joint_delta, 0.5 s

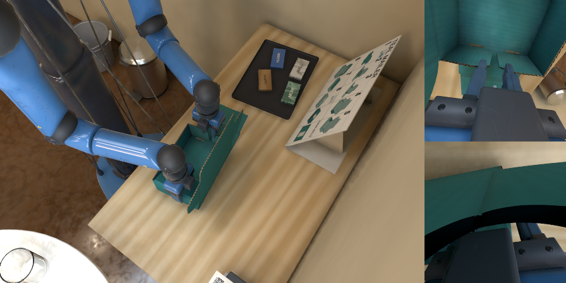R joints -9 -10 102 0 -91 10, 378 -169 875, 3 0 -100, -2 -100 0, 60. L joints -30 -4 99 0 -96 -61, 361 52 885, -2 1 -100, -100 1 2, 30. Torso joints 819. Base. Camera 667 -453 1912, -24 41 -88, 90 44 -4

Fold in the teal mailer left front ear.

R502505472497514499499 L501501494501503499501 B500500500
